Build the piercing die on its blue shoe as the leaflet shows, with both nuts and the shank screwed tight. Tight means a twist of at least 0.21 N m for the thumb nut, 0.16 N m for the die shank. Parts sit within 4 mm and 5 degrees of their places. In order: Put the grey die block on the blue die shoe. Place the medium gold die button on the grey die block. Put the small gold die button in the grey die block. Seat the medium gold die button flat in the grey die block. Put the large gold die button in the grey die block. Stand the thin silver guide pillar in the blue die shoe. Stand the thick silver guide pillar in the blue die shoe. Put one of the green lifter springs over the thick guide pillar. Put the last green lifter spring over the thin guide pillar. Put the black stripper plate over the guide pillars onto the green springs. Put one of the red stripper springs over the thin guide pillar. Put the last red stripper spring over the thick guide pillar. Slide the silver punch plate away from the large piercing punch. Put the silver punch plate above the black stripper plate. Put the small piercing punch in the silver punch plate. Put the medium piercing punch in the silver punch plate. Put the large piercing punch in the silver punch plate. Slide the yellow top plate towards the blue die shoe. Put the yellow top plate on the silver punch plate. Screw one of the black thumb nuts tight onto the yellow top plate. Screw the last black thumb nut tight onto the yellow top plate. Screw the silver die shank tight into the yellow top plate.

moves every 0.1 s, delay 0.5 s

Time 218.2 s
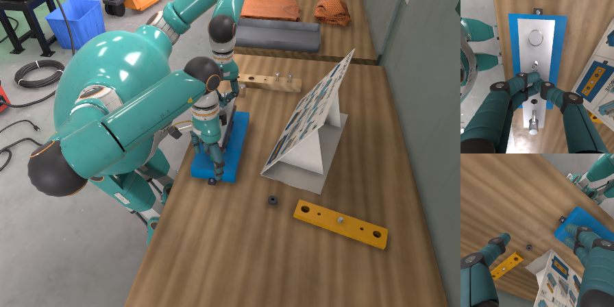C545 R490645384501600501457500590086t500448645i512551647m488551647e432604339 L497657458499600500598501480000t500500643i512497645m488498645e507583530

L499504500t500479485i500517490m500518489
L500505500t500480486i500516491m500517490
L501505500
L501506500t500479484i500517490m500518489
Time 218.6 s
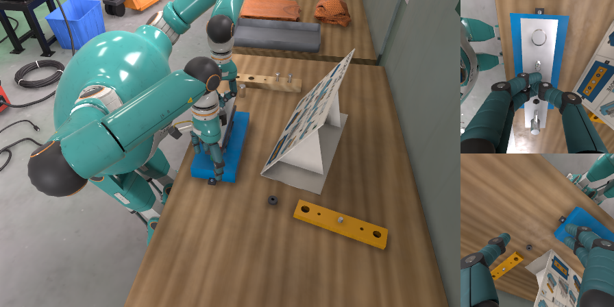C545 R490645383501600501457500590086t500448645i512551647m488551647e432604339 L496657458499600500598501480000t500498642i512499644m488500644e507582530

L502507500t500478484
L503508499i500518490m500519489
L503509499
Li500517491
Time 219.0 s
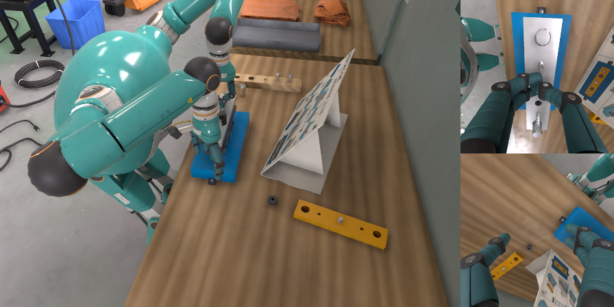C545 R490645384501600501457500590086t500448645i512551647m488551647e432604339 L495659458499600500598501480000t500498642i512499643m488500644e507583529

L501508499
L500508500
L500508501
L501508501
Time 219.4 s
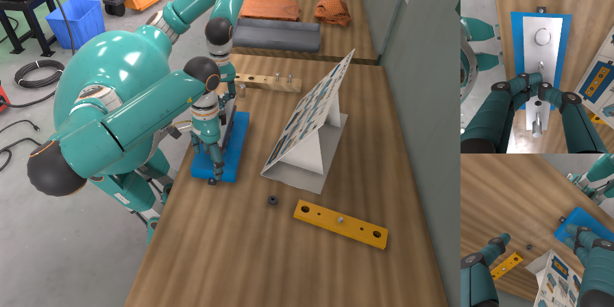C545 R490645384501600501457500590086t500448645i512551647m488551647e432604339 L495659458499600500598501480000t500497641i512500643m488500644e507583529

L502508502
L502508501
L501508500
hold
hold
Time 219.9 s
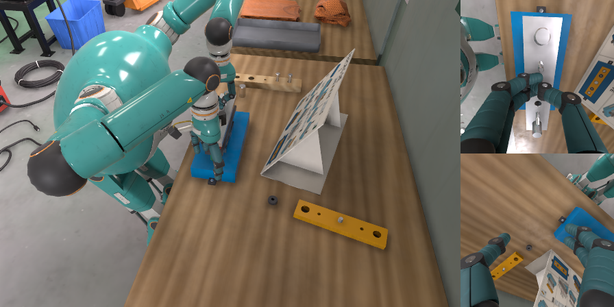C545 R490646384501600501457500590086t500448645i512551647m488551647e432604339 L495659458500600500598500480000t500496641i512500642m488501644e507583529

L501505500t500484488i500512493m500514491
L501501500t500503498i500497500m500497498
L501495500t500523504i500479504m500478503
L501487501t500528505i500476504m500472503
L503477505500501500500t500527506i500477504m500474504
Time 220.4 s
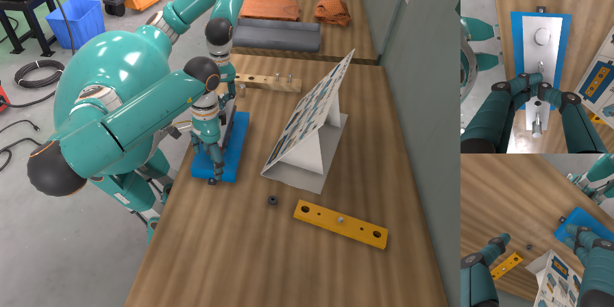C545 R490645384501600501457500590086t500448645i512551647m488551647e432604339 L495659458499600500598500480000t500496641i512500642m488501644e507583529

L507472510500502500500t500519503i500484502e492491515
L513477519500504500500
L518486528500505501500t500505500m500497500
L525494537500507501500
L531499544500508500500
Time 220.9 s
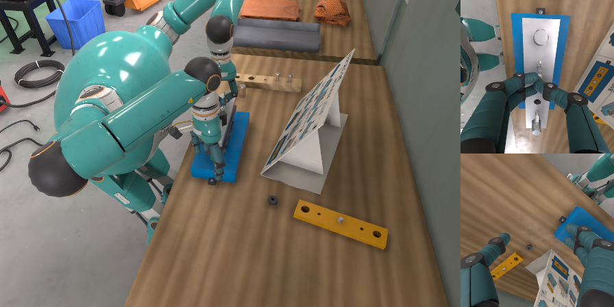C545 R490645383501600501457500590086t500448645i512551647m488551647e432605339 L496655458499600500598501480016t500516644i512483645m488482646e506582531

L533501549500509500500i500499500
L534500552500509501500e491517547
L535500552500509501500e488516543
L535500552500509501500e488517538
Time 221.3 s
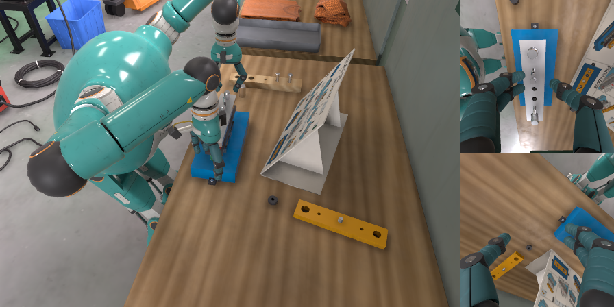C545 R490645383501600501457500590086t500448645i512551647m488551647e432605339 L502647468498600500596501474040t500529646i512472647m488472647e505583545

L535502552500510501500e488518534
L535505552500510501500e488517529
L535514552500509500500e489517525
L534523551500509500500
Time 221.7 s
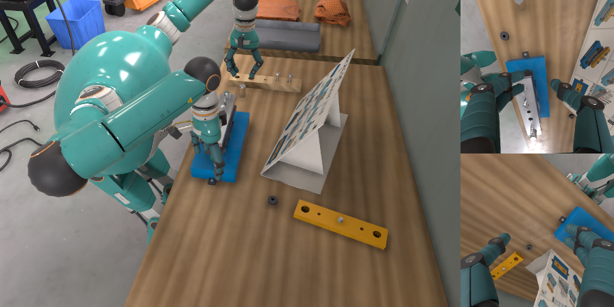C545 R490645384501600501457500590086t500448645i512551647m488551647e432605339 L515647487498600499593502463041t500529645i512472647m488471647e503589560

L533534549501509500500
L531541546501509501500
L526540539500508500500
L521535531500506500500
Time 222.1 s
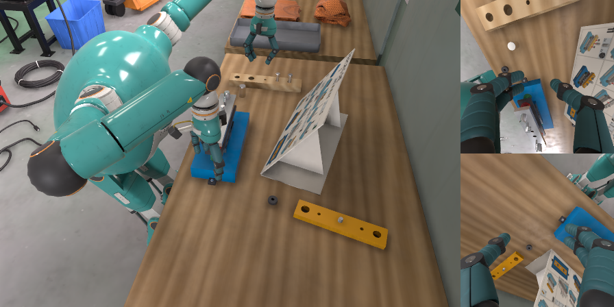C545 R490646384501600501457500590086t500448645i512551647m488551647e432604339 L530647509496600498586503450041t500529645i512472647m488471647e498596576

L514525520500504500500
L508515511
L503507505500501499500
hold
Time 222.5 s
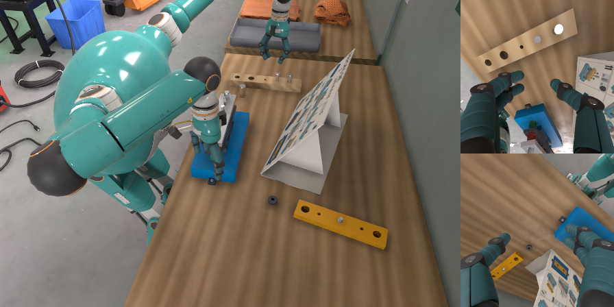C545 R490646384501600501457500590086t500448645i512551647m488551647e432604339 L545663533494600498578504438041t500529645i512472647m488471647e495607585

L500500500
hold
L500501499t500496500i500504500m500504500
L500505499t500495500i500505500m500505500
